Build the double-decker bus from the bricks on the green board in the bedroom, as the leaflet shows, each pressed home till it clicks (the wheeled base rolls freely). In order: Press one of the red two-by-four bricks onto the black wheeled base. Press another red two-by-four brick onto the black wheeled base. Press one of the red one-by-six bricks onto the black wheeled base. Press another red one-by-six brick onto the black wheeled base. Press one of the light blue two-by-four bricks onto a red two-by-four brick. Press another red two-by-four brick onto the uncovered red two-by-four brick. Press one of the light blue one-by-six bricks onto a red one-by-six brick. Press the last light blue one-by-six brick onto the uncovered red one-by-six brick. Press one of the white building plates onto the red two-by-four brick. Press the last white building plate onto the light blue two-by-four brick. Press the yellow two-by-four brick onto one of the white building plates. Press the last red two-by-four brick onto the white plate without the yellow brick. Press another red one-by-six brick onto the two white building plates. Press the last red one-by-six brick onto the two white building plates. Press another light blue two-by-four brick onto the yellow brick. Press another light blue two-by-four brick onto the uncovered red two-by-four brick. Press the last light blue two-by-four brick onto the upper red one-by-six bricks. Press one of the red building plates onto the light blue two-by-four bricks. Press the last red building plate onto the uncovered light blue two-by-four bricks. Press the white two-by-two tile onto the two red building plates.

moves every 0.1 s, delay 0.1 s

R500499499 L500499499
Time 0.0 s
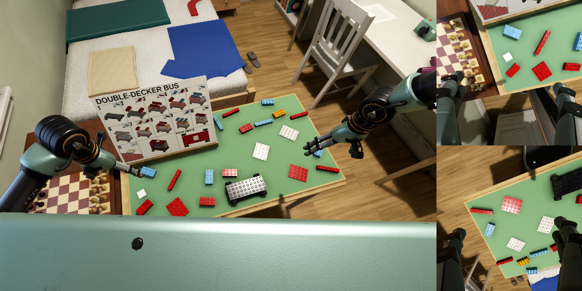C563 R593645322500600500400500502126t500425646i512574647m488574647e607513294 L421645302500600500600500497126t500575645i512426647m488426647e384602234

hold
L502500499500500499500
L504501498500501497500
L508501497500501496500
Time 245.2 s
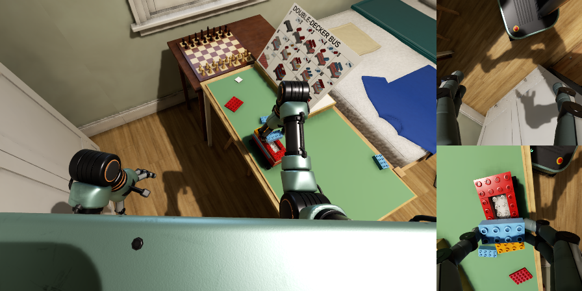C563 R553663347500600500405500469057t500453645i512527646m488527647e553620270 L438653289500600500461500408126t500575645i512426647m488426647e426620215

B515470548
B510480533
hold
hold
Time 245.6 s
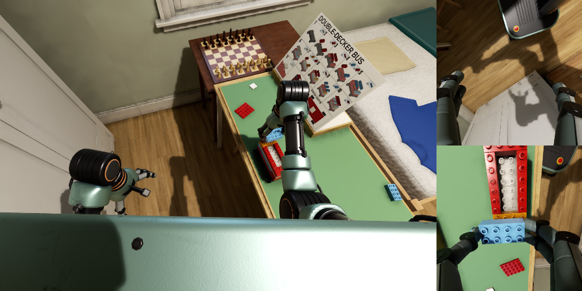C563 R551663346499600499405499469057t500453645i512527646m488527647e550620268 L437653288500600500461499408126t500575645i512426647m488426647e422620213

hold
hold
hold
hold
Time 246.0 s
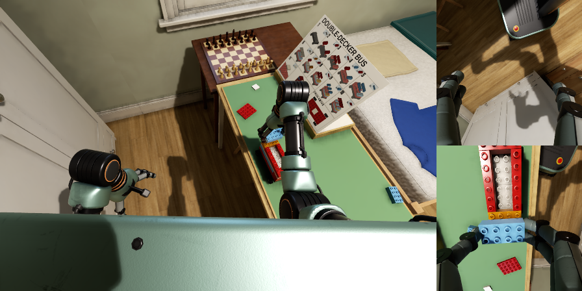C563 R552663347499600500405499469057t500453645i512527646m488527647e553620269 L438653288500600500461500408126t500575645i512426647m488426647e425620215

hold
hold
hold
hold
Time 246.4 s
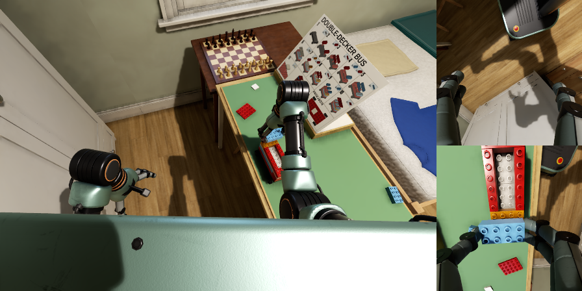C563 R552663347499600500405499469057t500453645i512527646m488527647e551620269 L438653288500600500461500408126t500575645i512426647m488426647e424620214

R498507496
R496514494499501500500
R496513495
R498507498
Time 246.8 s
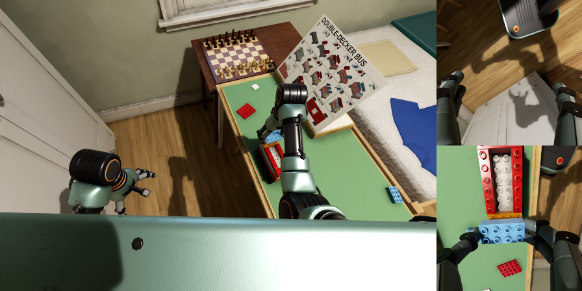C563 R551666346499600499405499470057t500453645i512527646m488527647e551620268 L438653288500600500461500408126t500575645i512426647m488426647e424620214

hold
hold
hold
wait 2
R501500498
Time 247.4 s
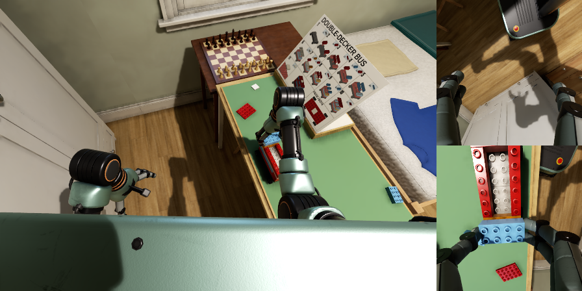C563 R551668345499600499405499470057t500453645i512527646m488527647e551620267 L438653288500600500461500408126t500575645i512426647m488426647e424620214

hold
R501499499
hold
hold
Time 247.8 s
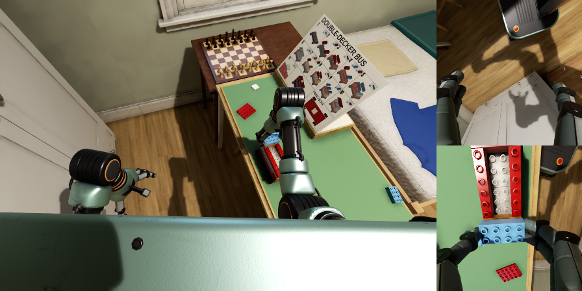C563 R551668345499600499405499470057t500453645i512527646m488527647e551621267 L438653288500600500461500408126t500575645i512426647m488426647e424620214

R500500499
R500501499
R500502499
R500502499
R501503499
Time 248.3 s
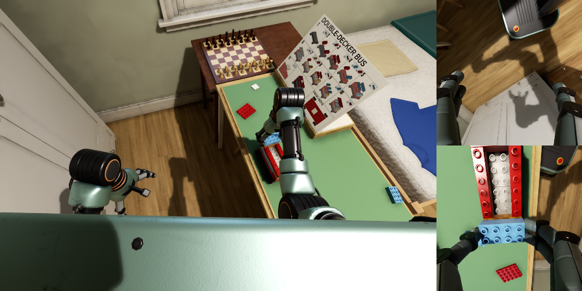C563 R551669345499600499405499470057t500453645i512527646m488527647e551621267 L438653288500600500461500408126t500575645i512426647m488426647e424620214

R501504499
R500505499
R500508499
R500510499
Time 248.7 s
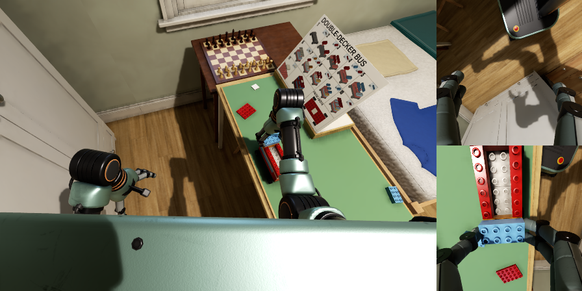C563 R551669346500600499405499470057t500453645i512527646m488527647e551621267 L438653289500600500461500408126t500575645i512426647m488426647e425620215

R501512498
R501513497
R501513497
hold
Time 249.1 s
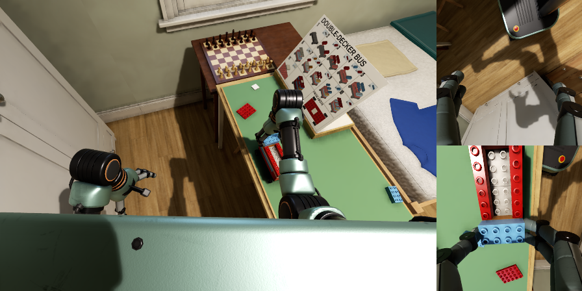C562 R551671347500600500405500470057t500453645i512527646m488527646e551621268 L438653289500600500461500408126t500575645i512426647m488426647e425620215

R501511497
R501508497
R501505497
hold
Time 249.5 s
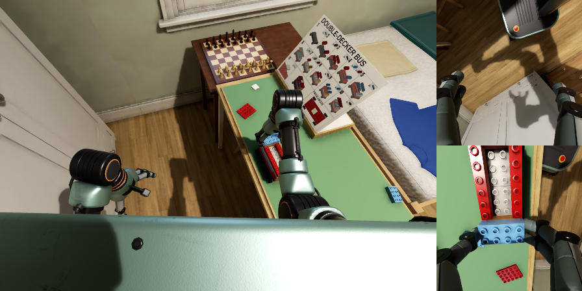C562 R551671347500600500405500470057t500452645i512526646m488526646e551621268 L438653289500600500461500408126t500575645i512426647m488426647e425620215

R501505498
hold
hold
R501502498t500518499i500487497m500487497
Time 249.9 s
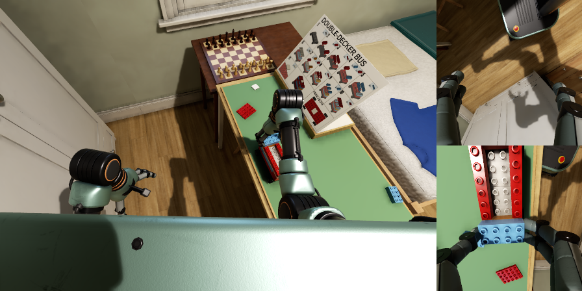C563 R551670346500600500405500470057t500452645i512526646m488526646e551621268 L438653289500600500461500408126t500575645i512426647m488426647e425620215

R501500498t500500499i500499500m500499500
R501500498t500498500i500501500m500501500
R501498498t500498500i500502500m500502500
R501490498t500497501i500503500m500503500
